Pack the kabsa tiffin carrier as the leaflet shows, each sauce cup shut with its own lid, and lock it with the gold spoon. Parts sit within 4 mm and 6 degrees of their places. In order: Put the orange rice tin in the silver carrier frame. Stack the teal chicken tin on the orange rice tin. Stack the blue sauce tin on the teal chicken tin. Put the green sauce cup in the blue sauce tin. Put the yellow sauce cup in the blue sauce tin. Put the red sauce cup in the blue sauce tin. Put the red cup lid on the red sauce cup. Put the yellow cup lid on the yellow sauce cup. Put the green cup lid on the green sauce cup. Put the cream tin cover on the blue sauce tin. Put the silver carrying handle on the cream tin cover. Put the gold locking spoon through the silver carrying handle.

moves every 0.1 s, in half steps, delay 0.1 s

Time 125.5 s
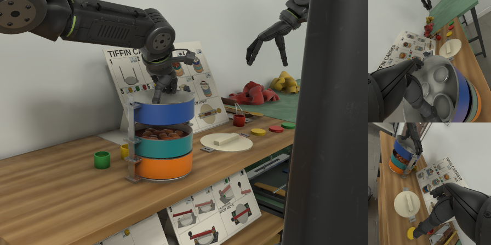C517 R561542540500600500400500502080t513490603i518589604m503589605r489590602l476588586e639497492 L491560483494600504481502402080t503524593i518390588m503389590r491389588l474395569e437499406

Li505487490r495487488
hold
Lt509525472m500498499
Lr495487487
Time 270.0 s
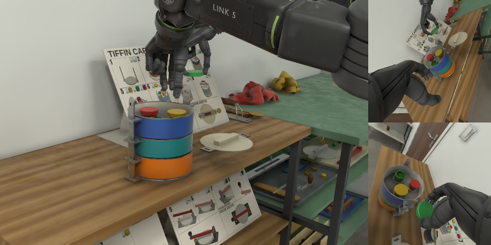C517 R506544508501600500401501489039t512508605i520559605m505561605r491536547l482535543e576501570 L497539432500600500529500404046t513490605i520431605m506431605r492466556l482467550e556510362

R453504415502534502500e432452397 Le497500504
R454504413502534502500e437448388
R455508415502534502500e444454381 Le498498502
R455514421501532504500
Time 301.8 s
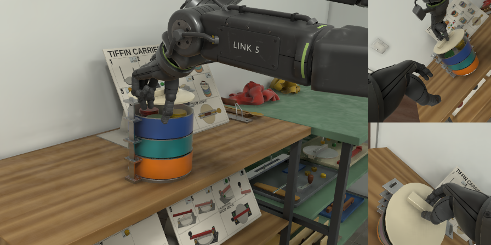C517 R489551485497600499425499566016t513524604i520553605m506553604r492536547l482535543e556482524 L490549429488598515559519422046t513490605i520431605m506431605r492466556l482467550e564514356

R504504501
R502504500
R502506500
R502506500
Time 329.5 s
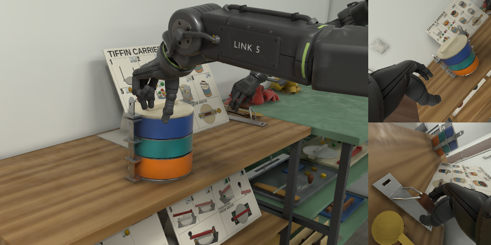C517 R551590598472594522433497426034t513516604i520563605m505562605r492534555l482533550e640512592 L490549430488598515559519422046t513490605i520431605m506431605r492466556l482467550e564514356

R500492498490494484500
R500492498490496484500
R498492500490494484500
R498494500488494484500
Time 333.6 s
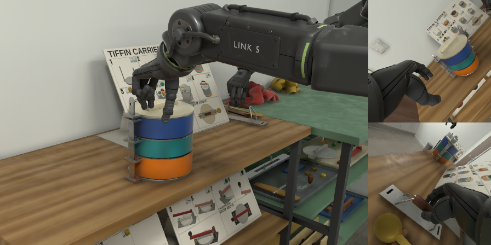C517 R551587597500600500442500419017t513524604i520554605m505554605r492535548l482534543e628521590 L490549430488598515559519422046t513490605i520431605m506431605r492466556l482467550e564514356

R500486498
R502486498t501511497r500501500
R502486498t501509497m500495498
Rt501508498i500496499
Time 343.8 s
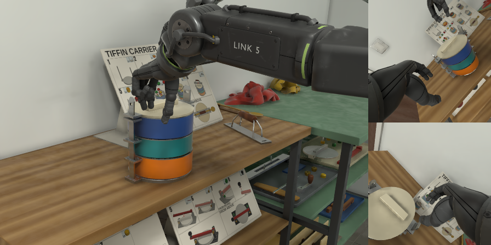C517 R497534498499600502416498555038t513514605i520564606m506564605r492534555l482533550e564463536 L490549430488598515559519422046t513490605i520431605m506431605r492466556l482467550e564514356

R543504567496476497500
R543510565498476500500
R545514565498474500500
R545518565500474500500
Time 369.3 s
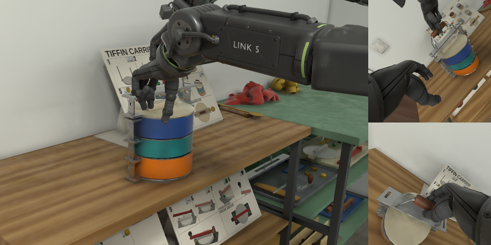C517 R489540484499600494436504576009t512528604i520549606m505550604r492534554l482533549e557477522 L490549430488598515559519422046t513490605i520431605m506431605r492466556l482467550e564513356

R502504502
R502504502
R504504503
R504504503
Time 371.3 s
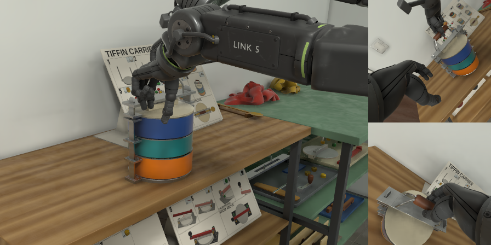C517 R489545484499600494436504576009t512528604i520549606m505550604r492534554l482533549e557480522 L490549429488598515559519422046t513490605i520431605m506431605r492466556l482467550e564513356

R504504503
R502504502
R502506502
R502506500
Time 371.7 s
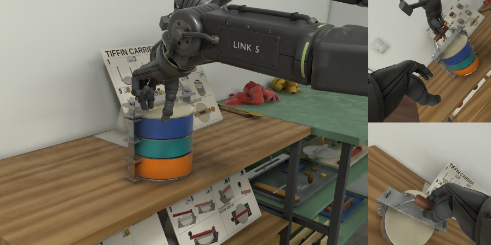C517 R489546485499600494436504576009t512528604i520549606m505550604r492534554l482533549e557481522 L490549430488598515559519422046t513490605i520431605m506431605r492466556l482467550e564513356

R504506501
R504504501m500500501
R504504501i500500499
hold
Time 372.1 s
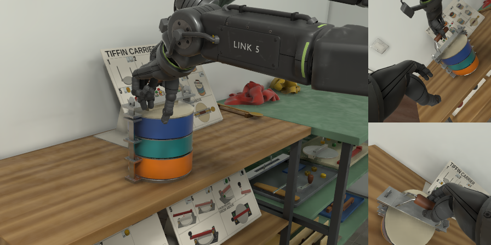C517 R489547484499600494436504576008t513529604i520549606m505550605r492534554l482533549e556482522 L490549430488598515559519422046t513490605i520431605m506431605r492466556l482467550e564513356

hold
Rt500498500i500503500m500502500
R504502503r500500501l500500501
Rr499500502
hold
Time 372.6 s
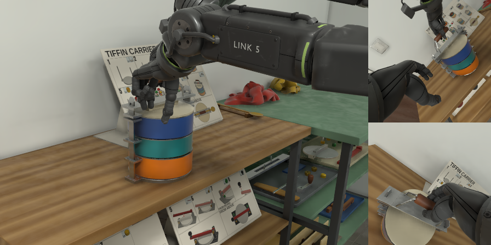C517 R489547484499600494436504576011t512528604i520551605m505552605r492534554l482533549e556482522 L490549430488598515559519422046t513490605i520431605m506431605r492466556l482467550e564513356

Rt500499500
R502502502t500494500i500506500m500506500
Rt500488500i500512500m500511500
Rt500488500i500512500m500511500
hold
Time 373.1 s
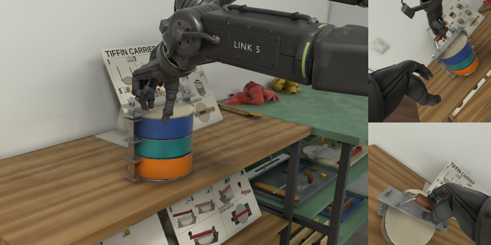C517 R489547484500600495436504576023t512522604i520557605m505557605r491534555l482533550e556482522 L490549429488598515559519422046t513490605i520431605m506431605r492466556l482467550e564513356

Rr501500502
hold
hold
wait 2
R504496503e498506502 L502500502e497498504
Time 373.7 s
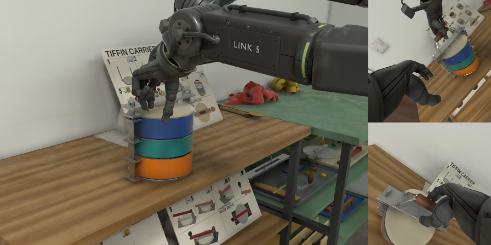C517 R489547484500600495436504576038t512514604i520565605m505564605r492533555l482533550e556482522 L490549429488598515559519422046t513490605i520431605m506431605r492466556l482467550e564513356

R504490503e498498502 Le499494504
R502480502e498486502 Le499488504
R502470502e498474498 Le499482504
R504462501r499500499e500468498 Le499476504
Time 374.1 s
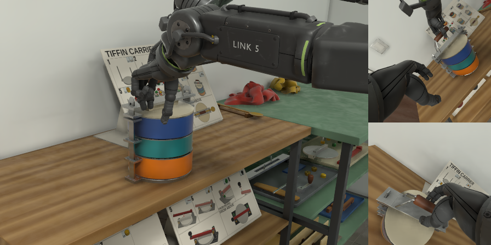C517 R489546484500600494436504576038t512514604i520565605m505564605r492534557l482533550e556481522 L490549430488598515559519422046t513490605i520431605m506431605r492466556l482467550e564512356

R504456501e500462498 Le499474506
R504452503r500500499e500456498 Le499470506
R504448503e499454496 Le499470508
R504446503e500452498 Le499470508
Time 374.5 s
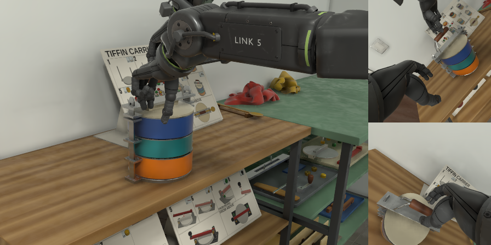C517 R489538484499600494436504576038t512514604i520565605m505564605r492534556l482533550e556474523 L490549430488598515559519422046t513490605i520431605m506431605r492466556l482467550e565508356

R504444503e501452496 Le499470508
R502444502e501454496 Le499472508
R502446502e501456496 Le499474510
R502450500e499456496 Le499474510
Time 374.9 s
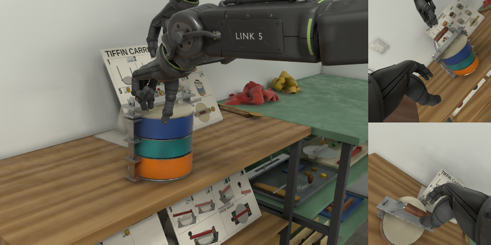C517 R489530484499600494436504576038t512514604i520565605m505564605r492534556l482533550e556466523 L490549430488598515559519422046t513490605i520431605m506431605r492466556l482467550e565503357

R504454503e499458496 Le498472512
R504460503e499460496 Le498470512
R504466503e499466496 Le499476510
R504474503e499476496 L504496501e499482508
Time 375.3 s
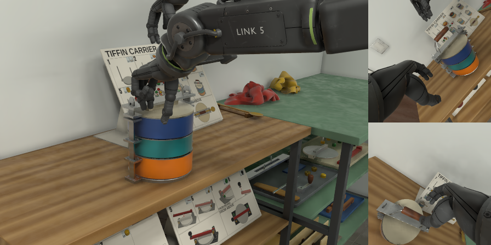C517 R489522484499600494436504576038t512514604i520565605m505564605r492534556l482533550e556458523 L490549430488598516559519422046t513490605i520431605m506431605r492466556l482467550e565498359

R504484501
R504490501
L504498503
hold
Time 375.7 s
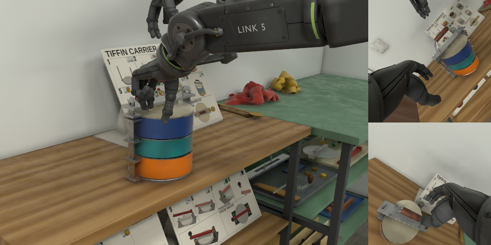C517 R489519484499600494436504576038t512514604i520565605m505564605r492534556l482533550e556454522 L490549429488598515559519422046t513490605i520431605m506431605r492466556l482467550e565495359

hold
R507500511t500503500i500497500m500496500
R513502520t500505500i500495500m500495500e502486512
R527506538m500495500e509466525
R541510556500502502500t500504500i500496500m500496500e515450536
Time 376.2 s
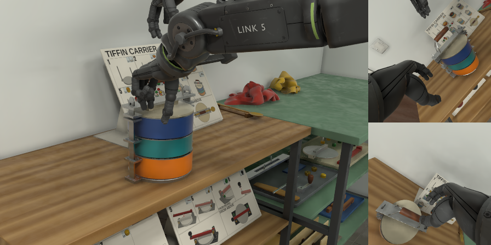C517 R490520485499600494436504576033t512516604i520562605m505561605r492534556l482533550e556454524 L490549429488598515559519422046t513490605i520431605m506431605r492466556l482467550e565495359

R554516574t500503500i500497500
R561518585500504502500t501507499i499497500m500496499r500500499l501500499
R566524590t500500501i500499500m501500500l501500500e523478578
R568528592502504500500t500505499i500497499m500497499
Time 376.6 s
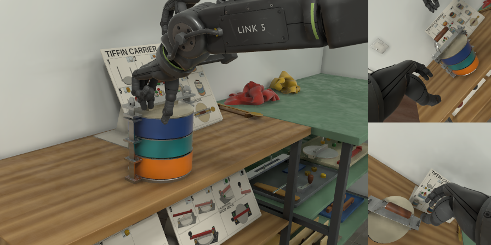C517 R496522494498600494436503577026t512520604i520558605m505558605r492534556l482533550e559446533 L490549429488598515559519422046t513490605i520431605m506431605r492466556l482467550e565495359

R568528592t500499500i501500500m500501500
R566526592502504500500t500499500i500501500m500501500
R562524590e534494573
R560526589502504502500
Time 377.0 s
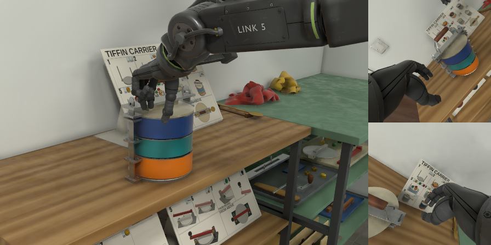C517 R507526509497600495437502578021t513523604i520557605m505556605r492534555l482533550e565444546 L490549430488598515559519422046t513490605i520431605m506431605r492466556l482467550e565495359

R562530590
R566534592
R566538594500502502500
R563540596500506502500
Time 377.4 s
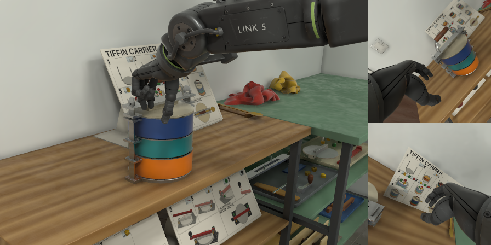C517 R518532526495600496439500579024t513521604i520558605m505557605r492534555l482533550e571444559 L490549429488598515559519422046t513490605i520431605m506431605r492466556l482467550e565495359

R561540595502512502500
R559540595502522500500
R558540593500528500500
R556542591500532500500e552546558
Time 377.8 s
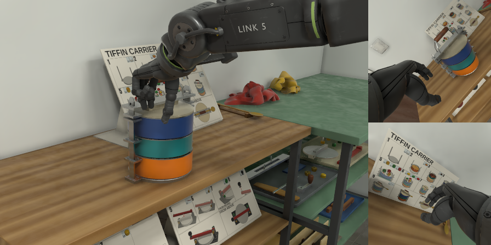C517 R528538542494600496443500582024t513521604i520558605m505557605r492534555l482533550e580448571 L490549430488598515559519422046t513490605i520431605m506431605r492466556l482467550e565495359

R554544590500532500500
R552548590502532498500
R550550590502532498500e552552544
R550552590502532500500e559558543
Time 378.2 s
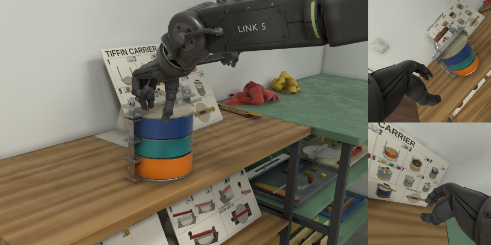C517 R537546557493600497460500591024t513521604i520558605m505557605r492534555l482533550e589455580 L490549430488598515559519422046t513490605i520431605m506431605r492466556l482467550e565495359

R552550590500532500500e563560539
R552548592500532500500e564554535
R550548592500532500500e565552529 Le497504504
R550550592502532500500
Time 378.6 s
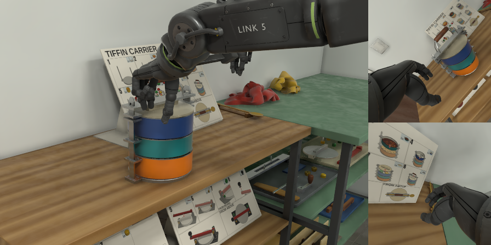C517 R545555572494600498477500597024t513521604i520558605m505557605r492534555l482533550e600464587 L490549430488598515559519422046t513490605i520431605m506431605r492466556l482467550e565495359

R550550592502532500500e552544517
R548546590502532502500
R543542581500532502500
R539538570500532502500
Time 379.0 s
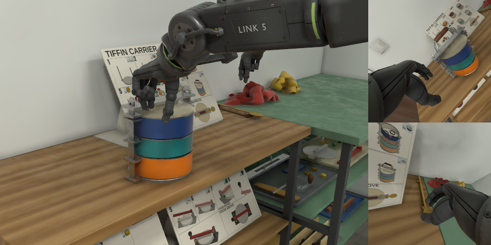C517 R553563588493600500496500600024t513521604i520558605m505557605r492534555l482533550e609472591 L490549430488598515559519422046t513490605i520431605m506431605r492466556l482467550e565496359

R530536557500532500500
R524534548502534500500e495524495
R514532542502534500500
R511534538502534500500
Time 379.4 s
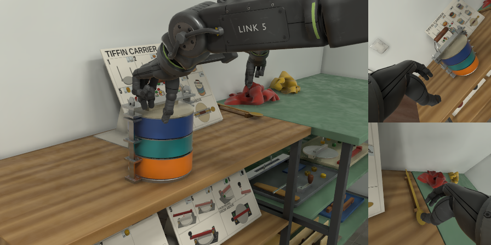C517 R559570599493600501515500599024t513521604i520558605m505557605r492534555l482533550e612475591 L490549430488598515559519422046t513490605i520431605m506431605r492466556l482467550e565495359

R509536536500534500500
R508538531500534500500
R502540527500534500500
R499540522500534500500
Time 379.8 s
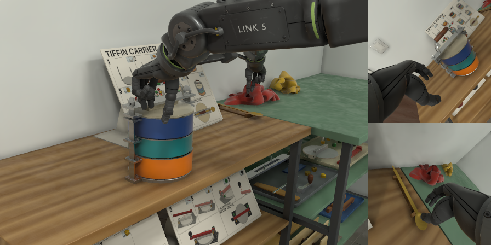C517 R560576606493600502534500594024t513521604i520558605m505557605r492534555l482533550e608480589 L490549430488598515559519422046t513490605i520431605m506431605r492466556l482467550e565495359

R497538520502534500500
R497534518502534500500
R496532516502534500500
R498530514500534500500
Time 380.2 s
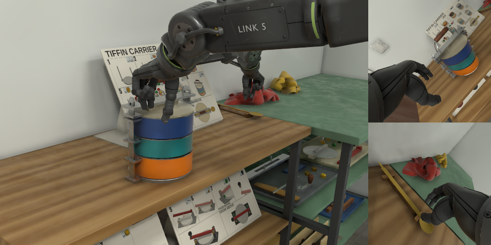C517 R560583609494600504553500585024t513521604i520558605m505557605r492534555l482533550e602485586 L490549430488598515559519422046t513490605i520431605m506431605r492466556l482467550e565495359

R498528512500532500500
R498524512500528500500
R499518510500520502500
R499512506502514502500
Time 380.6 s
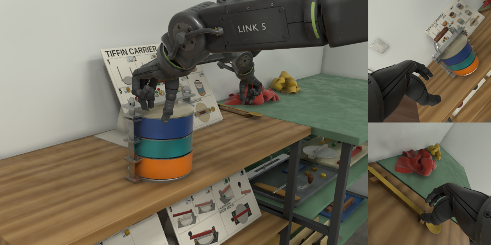C517 R559588612495600505568500574024t513521604i520558605m505557605r492534555l482533550e597491581 L490549430488598515559519422046t513490605i520431605m506431605r492466556l482467550e565495359

R502506502
hold
hold
hold
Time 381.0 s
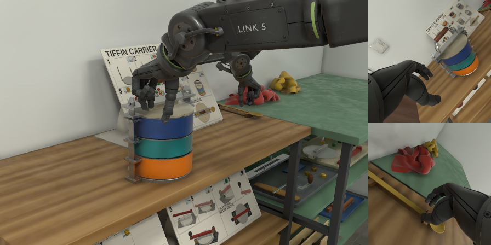C517 R559590613495600506572500569024t513521604i520558605m505557605r492534555l482533550e596494579 L490549430488598515559519422046t513490605i520431605m506431605r492466556l482467550e565495359

hold
hold
R500498498
R501498496
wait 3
R502500500498500498500
R502502500
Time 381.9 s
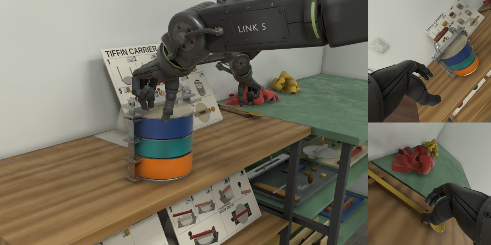C517 R558590613495600506572500569024t513521604i520558605m505557605r492534555l482533550e595494579 L490549430488598515559519422046t513490605i520431605m506431605r492466556l482467550e565495359

R502506498495500495500
R502510498493500495500
R502512498493500493500
R504514499493500493500
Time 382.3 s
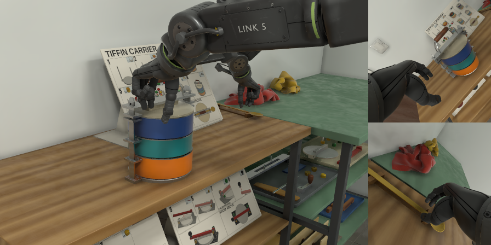C517 R558591613497600504572500569024t513521604i520558605m505557605r492534555l482533550e594495578 L490549430488598515559519422046t513490605i520431605m506431605r492466556l482467550e565495359

R502512498495500493500
R504512499495500495500
R504512499
R504512499
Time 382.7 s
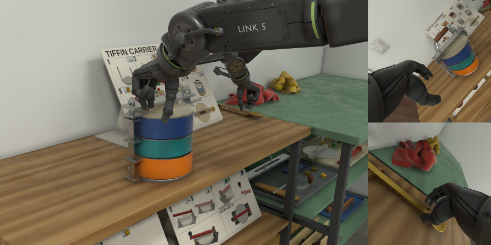C517 R559594612501600499572500569024t513521604i520558605m505557605r492534555l482533550e592498575 L490549430488598515559519422046t513490605i520431605m506431605r492466556l482467550e565495359

R504510499
R502506498
hold
hold
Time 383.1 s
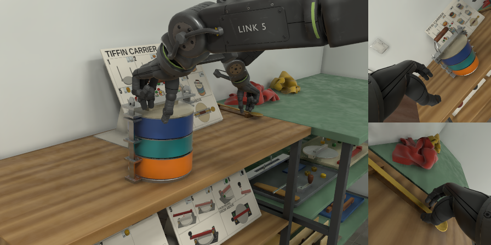C517 R559596612502600498572500569024t513521604i520558605m505557605r492534555l482533550e592500574 L490549430488598515559519422046t513490605i520431605m506431605r492466556l482467550e565495359

hold
Rt500504500i500496500m500497500
R502500500
Rt500501500i500501500m500499500
R502500498t501509498i499497500m500496499l500500499
